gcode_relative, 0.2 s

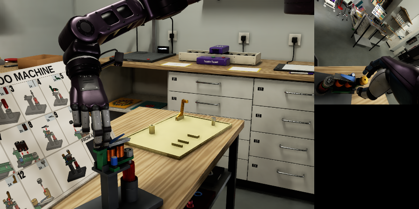R 503 74 171, 0 0 -100, -27 96 0, 32, tips 13 17 104, 20 62 106, 5 61 105, -8 33 55, -18 33 48. Base. Camera 435 683 402, -6 -96 -27, -100 7 0

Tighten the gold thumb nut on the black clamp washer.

G91 G1 X-0.6 Y2.0 Z-0.6 A-0.1 B0.1 C3.0 S21.2
M100 (thumb) 0.0 5.6 -1.0
M100 (index) 0.0 -0.8 -1.0
M100 (middle) 0.0 0.3 -1.0
M100 (ring) 0.0 1.0 -0.1
M100 (little) 0.8 0.7 -0.9
